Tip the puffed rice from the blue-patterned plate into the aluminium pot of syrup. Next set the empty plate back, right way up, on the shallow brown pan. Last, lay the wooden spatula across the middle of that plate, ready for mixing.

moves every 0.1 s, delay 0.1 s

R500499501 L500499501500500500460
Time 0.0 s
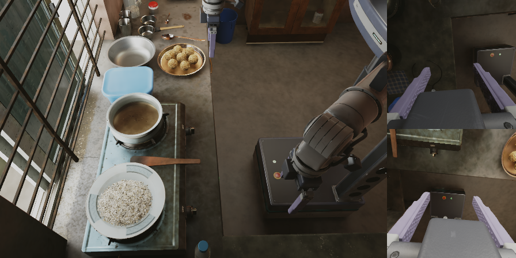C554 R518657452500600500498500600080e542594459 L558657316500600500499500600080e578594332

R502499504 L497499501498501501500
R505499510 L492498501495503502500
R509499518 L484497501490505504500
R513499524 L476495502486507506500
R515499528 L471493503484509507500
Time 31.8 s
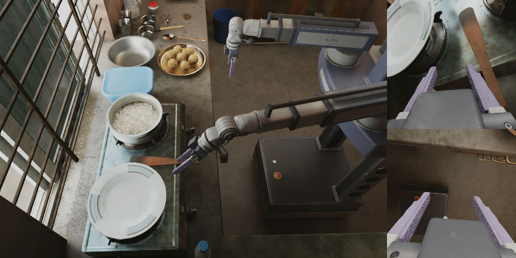C554 R548739512500600500498500600080e573676509 L486722370434574486515531594055e552676384

L502509523518493496500
L501507521517493496500
L500505520515494497500
L501503516512495497500
L501502512509497498500
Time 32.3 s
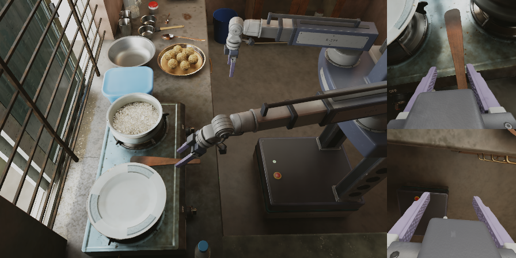C554 R548739512500600500498500600080e573676509 L486726380439579499505504600055e549676385

L501501506505498499500
hold
hold
hold
L501503500500500497500
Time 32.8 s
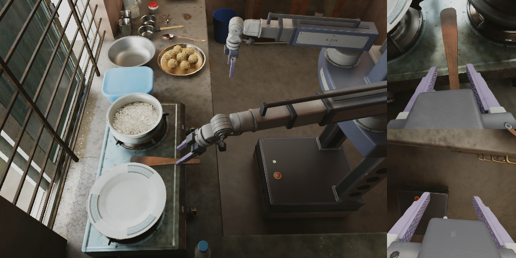C554 R548739513500600500498500600080e573676509 L487726382440580502503500600055e549676385

L501508500500500493497
L500513501500500488507
L499516502499499485505
L499517502499499483500
L499515501499499482490
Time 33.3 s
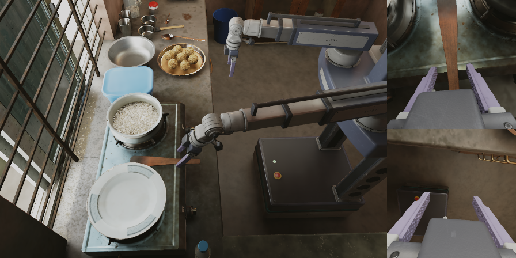C554 R548739513500600500498500600080e573676509 L486734382460592501502500600055e538676386

L501512501500500484500
R501499500 L502509500500500486495
L502506500500500488500
L501504500500500491500
L501501500500500495500
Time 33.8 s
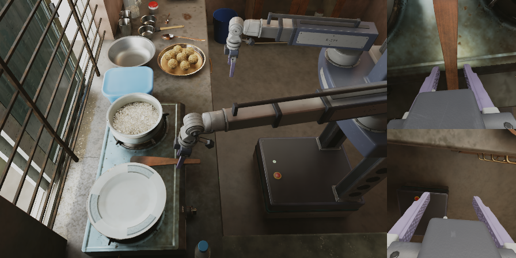C554 R548739512500600500498500600080e573676509 L487738382479598500502500600045e525676386

L501500500
hold
L500499500500500500460
L500499500500500500460
L500499500500500500460
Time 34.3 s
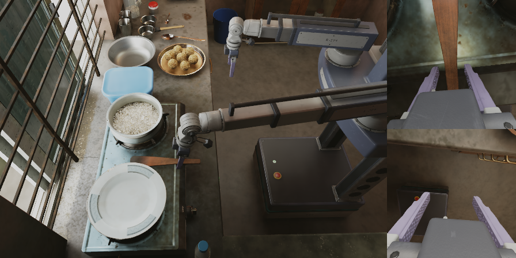C554 R548739513500600500498500600080e573676509 L487738382480598500502500600047e524676386

hold
L500499500500500500461
hold
hold
hold
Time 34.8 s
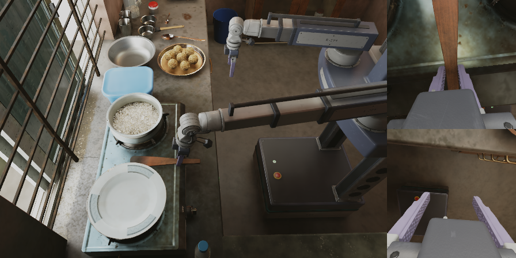C554 R548739513500600500498500600080e573676509 L487738382480598500502500600023e524676386

hold
hold
R500497500 L501497500
R500492500e500493500 L501492500e501493500
R500484500e500485500 L501484500e501485500
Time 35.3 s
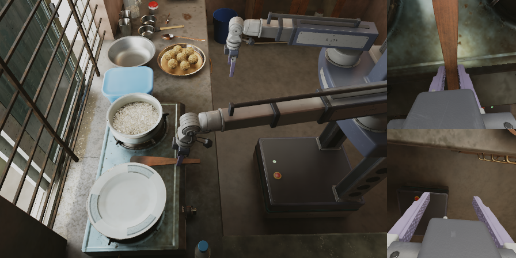C554 R548737512500600500498500600080e573675509 L487736382481598500502500600023e524675386

R501476500e500479500 L500476500e502479500
R501470500e500476500 L500470500e503476500
R501467500e500475500 L500467500e505475500
R500467500e500476500 L501467500e504476500
R500468500e500476500 L501468500e503476500
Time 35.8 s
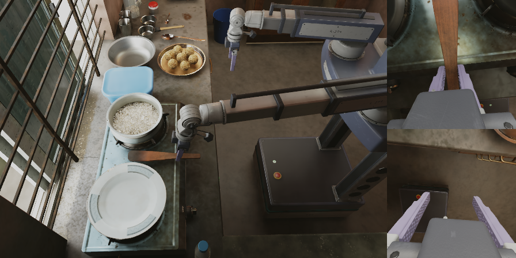C554 R548726512500600500498500600080e573664509 L487725382479598500502500600023e524664386

R500468500e500476500 L500468500500500499500e502476500
R501468500e500476500 L500468500e501476500
R501468500e500476500 L501469500e501476500
R501470500e500476500 L501470500e500476501
R500475500e500476500 L501475500e498476501
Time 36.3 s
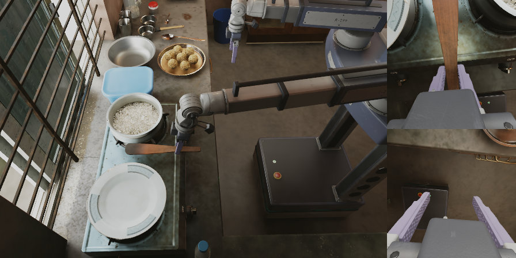C554 R548714512500600500498500600080e573651509 L487712382479598500502500600023e525651386

R500483500 L500483500
hold
hold
hold
hold
